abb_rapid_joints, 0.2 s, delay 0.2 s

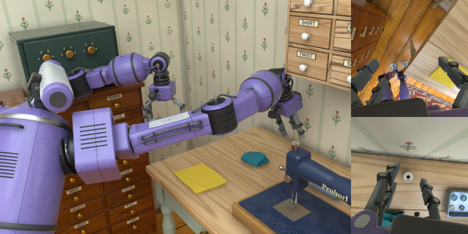R joints 85 103 -47 51 89 -76 28, 599 -773 93, 21 -29 -93, -79 -61 2, 58. L joints 141 14 -68 66 -84 101 -96, 546 -270 137, 0 0 -100, 0 -100 0, 128. Torso joints 209. Camera -704 -678 714, 88 26 -39, 25 -97 -7
T_ROB_R: MoveAbsJ [85.3,103.3,-47.2,51.5,89.5,-75.7,28.4], vmax, fine, tool0;
T_ROB_R: g_MoveTo 58.2;
T_ROB_L: MoveAbsJ [141.5,14.0,-68.1,65.8,-84.5,101.0,-96.3], vmax, fine, tool0;
T_ROB_L: g_MoveTo 128.0;
Set_torso [208.7];

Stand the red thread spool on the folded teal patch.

T_ROB_R: MoveAbsJ [85.0,103.2,-47.1,51.1,89.4,-74.9,30.1], vmax, fine, tool0;
T_ROB_L: MoveAbsJ [141.5,14.0,-68.1,65.7,-84.5,101.0,-96.3], vmax, fine, tool0;
